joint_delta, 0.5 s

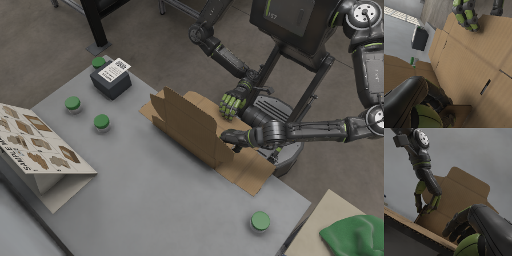R joints 23 24 -98 100 -80 -84 113, 365 7 782, 86 23 -46, 47 1 88, 27, tips 15 26 124, 21 68 125, 4 68 125, -13 69 121, -27 71 109. L joints 60 43 -76 95 83 -40 -63, 526 98 827, 49 -6 -87, 10 100 -2, 0, tips 17 -46 121, 22 -58 125, 3 -56 124, -12 -54 121, -27 -55 109. Torso joints 393. Base. Camera 959 356 1801, -38 -36 -85, -66 75 -2

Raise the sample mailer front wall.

R522518520583592518432486t500505500i500491500m500490500r500492500l500490500 L492492494478503500489500t503471482i497522490m501509496r500504499l500500500 B500500500
